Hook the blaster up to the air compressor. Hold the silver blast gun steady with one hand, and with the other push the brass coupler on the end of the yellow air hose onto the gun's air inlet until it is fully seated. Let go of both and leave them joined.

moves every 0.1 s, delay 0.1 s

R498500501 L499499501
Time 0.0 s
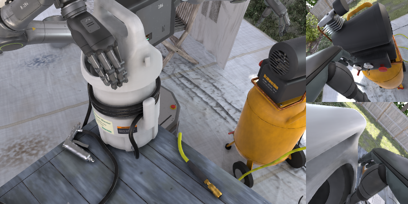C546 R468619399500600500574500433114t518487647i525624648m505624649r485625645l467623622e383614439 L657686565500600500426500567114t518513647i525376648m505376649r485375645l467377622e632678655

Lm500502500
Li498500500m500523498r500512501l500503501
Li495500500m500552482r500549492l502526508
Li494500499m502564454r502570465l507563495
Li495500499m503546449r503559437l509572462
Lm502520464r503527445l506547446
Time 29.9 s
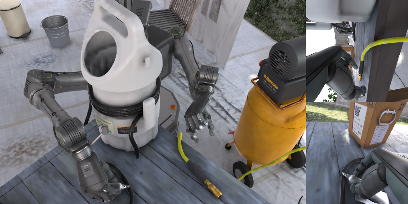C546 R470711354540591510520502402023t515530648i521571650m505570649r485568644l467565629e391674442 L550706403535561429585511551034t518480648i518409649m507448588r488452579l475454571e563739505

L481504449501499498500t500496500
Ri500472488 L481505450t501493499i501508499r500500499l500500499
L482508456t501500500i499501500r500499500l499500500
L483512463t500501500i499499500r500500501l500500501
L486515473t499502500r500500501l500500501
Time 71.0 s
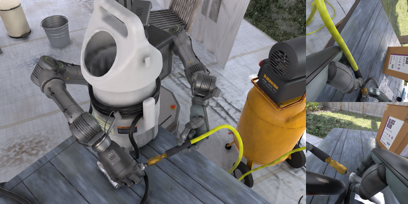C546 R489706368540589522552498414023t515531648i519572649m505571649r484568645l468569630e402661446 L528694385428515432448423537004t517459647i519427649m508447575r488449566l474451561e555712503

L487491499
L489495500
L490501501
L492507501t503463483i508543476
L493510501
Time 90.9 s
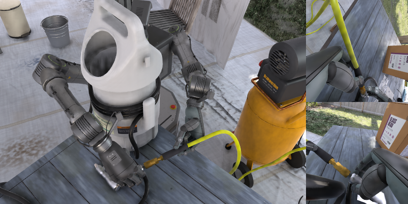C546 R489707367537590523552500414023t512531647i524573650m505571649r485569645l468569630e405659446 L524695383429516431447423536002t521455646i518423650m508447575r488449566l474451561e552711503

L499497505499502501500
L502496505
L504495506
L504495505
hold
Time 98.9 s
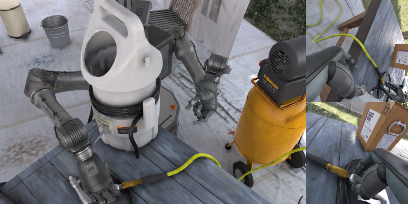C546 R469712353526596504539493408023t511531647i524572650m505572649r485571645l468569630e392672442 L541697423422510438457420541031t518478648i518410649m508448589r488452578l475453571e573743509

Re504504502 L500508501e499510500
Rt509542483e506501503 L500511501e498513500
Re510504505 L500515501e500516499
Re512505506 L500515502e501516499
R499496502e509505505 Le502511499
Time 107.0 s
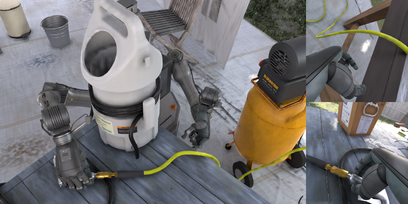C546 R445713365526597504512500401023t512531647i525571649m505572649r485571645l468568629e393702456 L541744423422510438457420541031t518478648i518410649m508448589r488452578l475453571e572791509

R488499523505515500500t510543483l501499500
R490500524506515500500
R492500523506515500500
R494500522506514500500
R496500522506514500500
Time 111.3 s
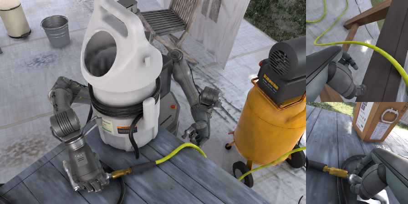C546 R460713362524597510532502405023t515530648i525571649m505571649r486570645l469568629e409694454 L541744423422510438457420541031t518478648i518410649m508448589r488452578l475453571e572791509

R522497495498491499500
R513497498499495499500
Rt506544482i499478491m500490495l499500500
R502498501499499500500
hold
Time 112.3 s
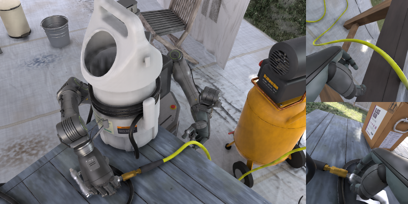C546 R468713360523597511543500410023t515531647i525572649m505571649r486570644l468567630e418693451 L541744423422510438457420541031t518478648i518410649m508448589r488452578l475453571e572790509

hold
hold
Rt504543482
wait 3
R500498502 L500497501
Re497497499 L500494501e500495500
Re494494499 L500490501e500491500
Rt503543482i499479492e490490499 L500486501e499488500
Re488489499 L500483501e499485500
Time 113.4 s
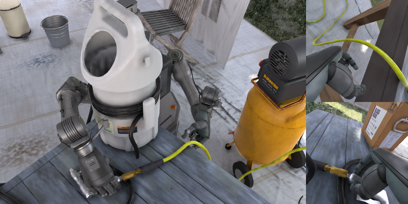C546 R468713360523597511543500410023t515531647i525572649m505571649r486570644l468568630e417692451 L541742423422510438457420541031t518478648i518410649m508448589r488452578l475453571e572789509

R500499502e489490498 L500480501e500482500
Re486487498 L500478501e500479500
Re482483497 L500474501e499476500
Re481483496 L500473502e498474500
Re482484495 L500472502e499473500
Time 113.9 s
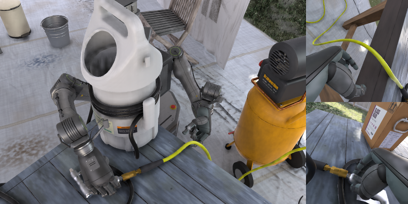C546 R468713360523597511543500410023t514531647i524572649m505571649r486570645l468568630e411687451 L541735423422510438457420541031t518478648i518410649m508448589r488452578l475453571e572782509

Re483485494 L500470502e500472500
Rt502543482m501489494e484485494 L500469501e500470500
Re484486493 L500468501e500469500
Re484487493 L500468501e500470500
Re485488492 L500469501e500470500
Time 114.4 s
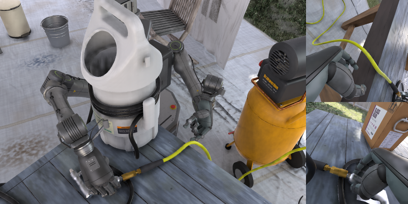C546 R468713360523597511543500410023t514531647i524572649m506571649r486570645l468568630e403681450 L541724423422510438457420541031t518478648i518410649m508448589r488452578l475453571e572771509

Re486488492 L500470501e500471500
Re486489491 L500471501e499473500
R500497502e486490491 L500473502e498474500
Re487491491 L500475502e498477500
Rt501543482m500489495l501499500e489493492 L500478501e498480500
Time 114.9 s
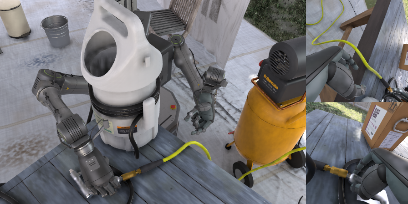C546 R468713360523597511543500410023t514531647i524572649m506571649r486570645l468568630e396677447 L541713423422510438457420541031t518478648i518410649m508448589r488452578l475453571e572759509

Re492494493 L500481501e499482500
Re494495494 L500484501e499485500
L500487502
L500491502
R499497503
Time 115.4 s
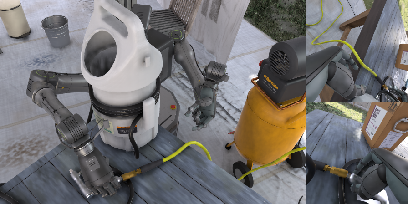C546 R468713360523597511543500410023t514531647i524572649m506571649r486570645l468568630e392675444 L541706423422510438457420541031t518478648i518410649m508448589r488452578l475453571e572752510

L500496501
hold
hold
hold
R500497502 L500498501499501499500
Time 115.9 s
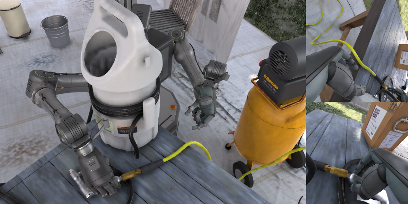C546 R468713360523597511543500410023t514531647i524572649m506571649r486570645l468567630e392676444 L541705423422510438457420541031t518478648i518410649m508448589r488452578l475453571e572751509

R502497503501499500500 L498494499498503496500
R505497505 L497490496495506491500
R508498507502498499500 L494483492492511484500
R511498508502498498500 L492479489490514478500
R513498509503497498500t501542483l502499499 L491475488488517474500
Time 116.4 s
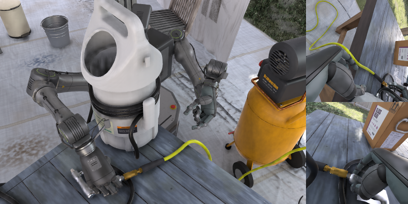C546 R470713361524596512544501410023t514531647i524572649m506571649r486570645l468568630e393674445 L540702421419515443452427549031t518478648i518410649m508448589r488452578l475453571e573748509

R514498509503497498500 L489474487488517473500
R514497509503497498500 L489476485487518473500
R514497509503497498500l500501500 L489481482487518473500
R514497509503497497500 L489489477487518473500
R515498509503497497500 L489498472486518472500
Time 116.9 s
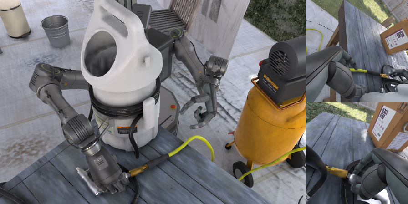C546 R475713364525595517547503412023t513531647i524572649m506571649r486570645l470568629e397669446 L536695415417538460445456571031t518478648i518410649m508448589r488452578l475453571e572734507

R515498509504497497500 L489506468486517472500
R514498509504497498500 L489512464486517472500
R514497509504497497500 L489516463486517473500
R514497509 L488518463487517473500
R512497508503498497500 L489516467488515476500
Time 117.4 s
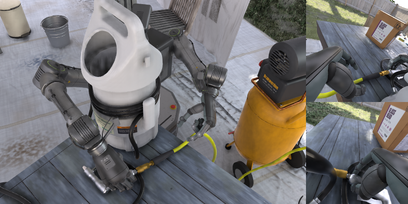C546 R481713366527594522551506414023t513531647i524572649m506571649r486570644l470569629e403665446 L532699402427561471455489589031t518478648i518410649m508448589r488452578l475453571e566723505

R510498507503498498500 L491513474490512481500
L495508484493507488500
R503497504l498499500
hold
R500497503 L499500500
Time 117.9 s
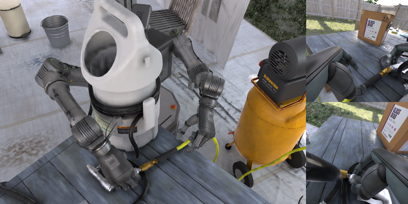C546 R485713368528593525552507415023t513531647i524572649m506571649r486570644l469569629e406663446 L530704394437573473467506594031t518478648i518410649m508448589r488452578l475453571e560715505

hold
Rr500495498l500498500
Lt500498500i500501500
L497502502499499500500t500495500i500505500
L493506503498499501500
Rl501497499 L488511504497498502500
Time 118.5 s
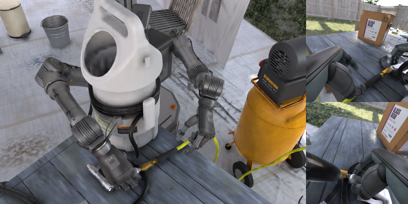C546 R485713368529592525552507415023t513531647i524572649m506571649r486570644l468569630e406663446 L530704393437573473467507594029t518477648i518412649m508448589r488452578l475453571e559716504

L486515504496497503500t501487498i501512498m500500497r500499498l500500498
L485516504496496503500t500498500i500502500m499500500r500500501l501500500
L485517504496497503500t499502500i499498500m500500501r500500501
L488516504t499506501l500500501
L491515503498499502500
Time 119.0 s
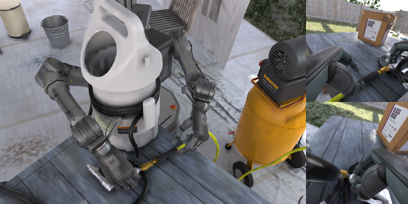C546 R485713368529592525552507415023t513531647i524572649m506571649r486570644l468569630e406663446 L525710394436569467463510592019t518470648i519418649m507448588r488452578l475453571e557729503

L495512503
L496510502
hold
L499502502
hold
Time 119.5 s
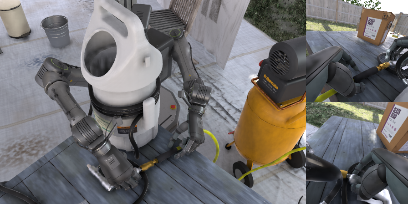C546 R485713368529592525552507415023t513531647i524572649m506571649r486570644l468569630e406663446 L522715394435568465462511592023t518473648i518415649m508448589r488452579l474453571e555737503

Rt500543483l500498499
hold
hold
Lt500494500i500503500
Lt500493500i500504500
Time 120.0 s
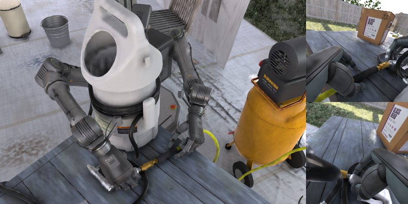C546 R485713368529592525552507415023t513530647i524572649m506571648r486570644l468569629e406663446 L522715394435568465462511592023t518473648i518415649m508448589r488452579l474453571e555738503

Lt500493500i500504500
Lt500494500i500504500
Lt500495500i500504500
Lt500496500i500504500
Lt500495500i500504500
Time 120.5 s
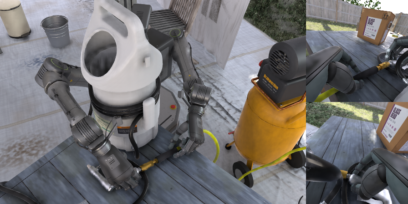C546 R485713368529592525552507415023t513530647i524572649m506571648r486570644l468569629e406663446 L522715394435568465462511592011t518463648i518421649m508448589r488452579l474453571e555737503

Lt500500499i500504500
Li500504500
Li500505500
Lt500501500i500505500
Rt501543482m500490496r500496499l501499500 Li500501500
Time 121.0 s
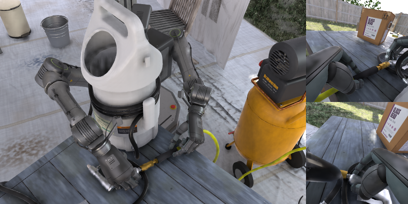C546 R485713368529592525552507415023t513530647i524572649m506571648r486570644l468569629e406663446 L522715394435568465462511592008t518463648i518426649m508448589r488452579l474453571e555737503

Lt502485496i503515495m500500498r500500498l501500498
Lt503469488i505529487m500500496r500500496l501500497
Lt505459481i508538480
Lm500500496r500500496l501499497
Lt503459481i503537480m500500496r500500497l501499497
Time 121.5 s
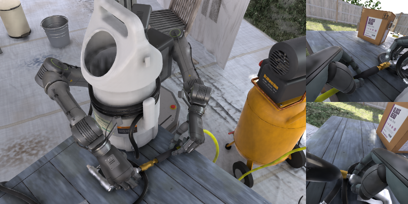C546 R485713368529592525552507415023t512531647i524572649m505571649r485570644l468569630e406663446 L522715394435568465461511592003t519461647i521430649m508448585r488452575l475453568e555738503

Lt505462483i506534483m500500496r500500497
Lt504469488i505527488m500500496r500499497l500500497
Lt504473490i504524490m500500496r500499497
Lt504474490i504523490m500500496r500499497l500500497
Lt503481494i503516494m500500497r499499497l500499497
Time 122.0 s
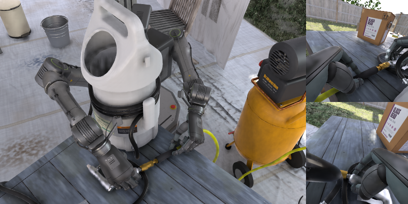C546 R485713368529592525552507415023t512531647i524572649m505571649r485570644l468569630e406663446 L522715394435568465462511592003t518460647i519430648m508448579r489452570l475452564e555738503

Lm500499497r499499497
Lt501479492i503520492
Lt501474490i503524490m500499498r500498499l500499499
Lt502471487i505528487r500498499
Lt501481493i503518493r500499500
Lt500497499i501503499m500500501r500501500l500501500
Lt500501500i500499500
Lt500501500i500499500
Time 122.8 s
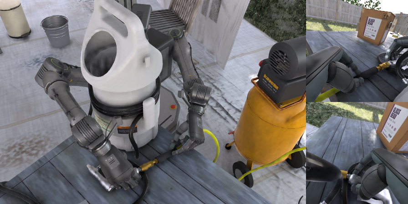C546 R485713368529592525552507415023t512531647i524572649m505571649r485570644l468569630e406663446 L522715394435568465462511592002t520459647i519431648m508447575r488450567l474451561e555737503

Lt500501500i500499500
Lt500501500i500499500
Lt499504500i499496500
Lt498507500i499493500m500500502r500502503l501501504
Lt497507500i499492500m500504505r500502507
Lt498504501i499496501m499501508r500501507l501501507
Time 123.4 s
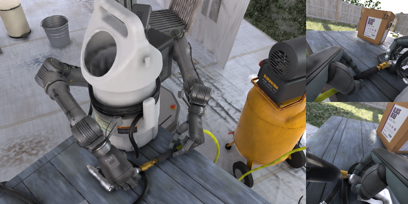C546 R485713368529592525552507415023t512531647i524572649m505571649r485570644l468569630e406663446 L522716394435568465462511592013t519466647i518424648m508447577r488452569l474452563e555737503

L500499502t499500501m499500505r500500504
L500502502m500500503r500500502l500501504
L500504502t500499500i500501500m500500503r500500502l500500502
Lr500500502l500500502
Lm500500503r500500503l501500502
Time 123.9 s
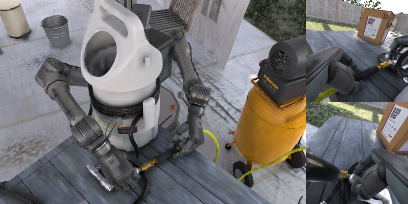C546 R485713368529592525552507415023t512531647i524572649m505571649r485570644l468569630e406663446 L522716394435568465462511592014t518467648i518421650m508449584r488452576l474453569e555738503

Lm500500503
hold
Rt502543482i500480492l499498499 Lm500499502
Lt498501500
Lt498498500i500504500
Lt499496500i501506500
Li501506500
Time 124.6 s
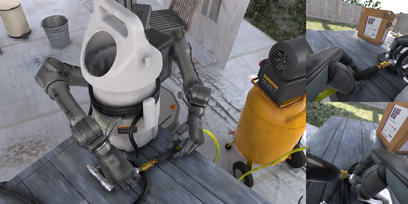C546 R485713368529592525552507415023t512531647i524572649m505571649r485570644l468569629e406663446 L522717394435568465462511592013t519466648i518423650m508449588r488453578l475454571e555739503

Lt499495500i501507500
Lt498496500i500506500
Lt498496500i499501500
Lt499488496i502514495m500500499l500500499
Ri499479492l501498500 L500500501t501472489i505529487m500500497r500499497l500500497
Lt503463483i508538481m500500496r500500496l501500497
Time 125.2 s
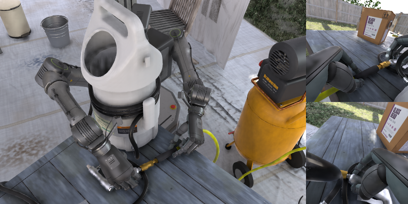C546 R485713368529592525552507415023t512531647i524572649m505571649r485570644l467569629e406663446 L522717394435568465462511592006t519462648i518428650m508448588r488453578l475454571e555739503

Lt503461482i506539479m500500496l501499497
Lt501459480i504541477m500500496r500500497l501499497
Lm500500496r500500497l500499497
Lt502465484i507536482m500500496r500500497l500500497
Lt502468486i506533484m500500496r500499497l500500497
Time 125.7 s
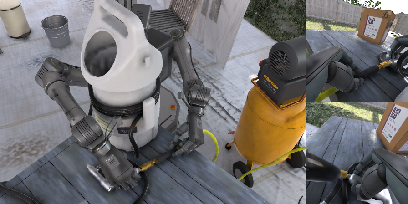C546 R485713368529592525552507415023t512531647i523572649m505571649r485570644l468569630e406663446 L522717394435568465462511592003t520460648i519430649m508448582r489452573l475453566e555739503

Lt502464484i507537481m500500496r500499497l500499497
Lt503460481i508540478m500500497r499499497
Lm500499497r499499497l500499498
L500496500501501499500l500499498
L500493499501502499500m500499498r500498499
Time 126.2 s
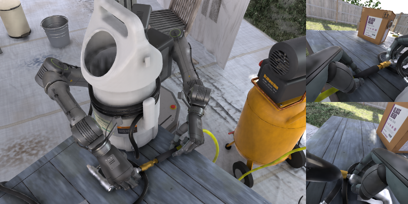C546 R485713368529592525552507415023t512531647i523572649m505571649r485570644l468569630e406663446 L522717394435568465461511592004t520460648i519430649m508448576r488451568l474451562e555739503

L500489497501503499500
L500485495500504499500
L500483493500505498500
L499482492501506498500
L497483492
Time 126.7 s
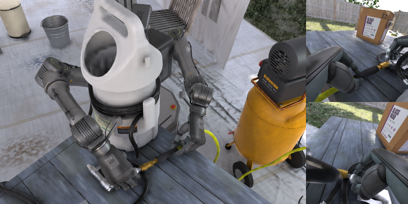C546 R485712368529592525552507415023t512531647i523572649m505571649r485570644l468569630e406663446 L523714393435569468465510593004t519460648i519430649m508447574r488449567l474451560e556731503

L496484494500504499500
L495488496
L495492498499502500500
hold
hold
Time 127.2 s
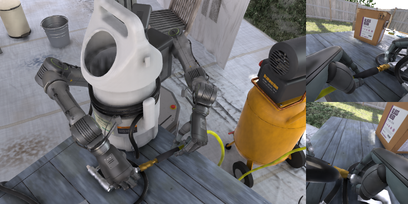C546 R484712368529592525552507415023t511531647i523572649m505571649r485570645l468569630e406663446 L523710390435571472469509595004t518460648i519430649m508447574r488449567l474451560e556719503

hold
hold
hold
hold
Rt504543482i501480492l501498499
